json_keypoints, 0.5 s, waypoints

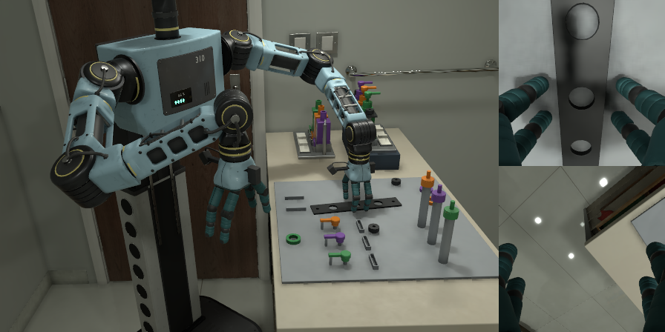R 471 -231 247, 0 0 -100, 0 100 0, 112, tips 19 -66 131, 19 66 131, -19 66 131, -19 -66 131. L 460 310 28, 0 -1 -100, -71 70 0, 59, tips 18 38 131, 19 -37 131, -19 -38 131, -19 37 131. Base. Camera 983 -803 720, -58 69 -43, 78 63 -4
{"right": {"points": [470.9, -231.3, 367.0, 470.6, -297.2, 247.0, 470.6, -165.5, 247.0], "thumb": [18.6, -65.9, 131.2], "index": [18.6, 65.7, 131.2], "middle": [-18.6, 65.7, 131.2], "ring": [-18.6, -65.7, 131.2]}, "left": {"points": [460.2, 310.7, 148.1, 431.6, 337.9, 28.0, 488.1, 282.4, 28.1], "thumb": [18.5, 38.0, 130.9], "index": [18.6, -37.4, 131.2], "middle": [-18.6, -37.7, 131.1], "ring": [-18.6, 37.4, 131.2]}, "base": [0.0, 0.0, 0.000]}

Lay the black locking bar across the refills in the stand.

{"right": {"points": [470.4, -231.8, 367.1, 470.2, -297.6, 247.1, 470.2, -165.9, 247.2]}, "left": {"points": [460.8, 310.4, 135.5, 432.0, 337.7, 15.4, 488.7, 281.9, 15.5], "thumb": [18.5, 38.2, 130.9], "index": [18.6, -37.9, 131.2], "middle": [-18.6, -37.9, 131.1], "ring": [-18.6, 37.8, 131.2]}}
